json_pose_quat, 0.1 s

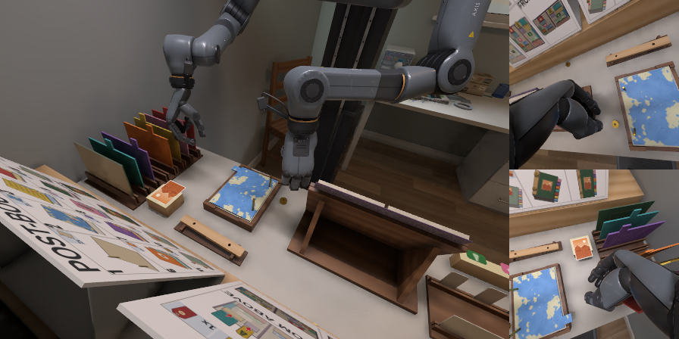R 501 -185 156, -27 53 -80, 73 -43 -53, 18, tips 17 29 123, 25 64 125, 6 64 125, -13 40 66. L 447 96 141, -39 -20 -90, -71 -55 44, 10, tips 17 -33 124, 25 -60 124, 6 -61 125, -14 -61 121. Base. Camera 861 274 513, -64 -43 -64, -61 79 8
{"right": {"position": [0.501, -0.185, 0.156], "rotation": [0.315, -0.846, -0.431, -0.001], "gripper": 0.018, "thumb": [0.017, 0.029, 0.123], "index": [0.025, 0.064, 0.125], "middle": [0.006, 0.064, 0.125], "ring": [-0.013, 0.040, 0.066]}, "left": {"position": [0.447, 0.096, 0.141], "rotation": [0.182, 0.870, -0.437, -0.135], "gripper": 0.010, "thumb": [0.017, -0.033, 0.124], "index": [0.025, -0.060, 0.124], "middle": [0.006, -0.061, 0.125], "ring": [-0.014, -0.061, 0.121]}, "base": [0.000, 0.000, 0.000]}

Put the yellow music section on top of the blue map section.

{"right": {"position": [0.506, -0.211, 0.173], "rotation": [0.244, -0.820, -0.518, -0.007], "gripper": 0.019, "thumb": [0.016, 0.030, 0.123], "middle": [0.006, 0.064, 0.124], "ring": [-0.013, 0.041, 0.066]}, "left": {"gripper": 0.011, "thumb": [0.016, -0.033, 0.124], "index": [0.024, -0.060, 0.124], "middle": [0.006, -0.060, 0.124], "ring": [-0.013, -0.061, 0.121]}}
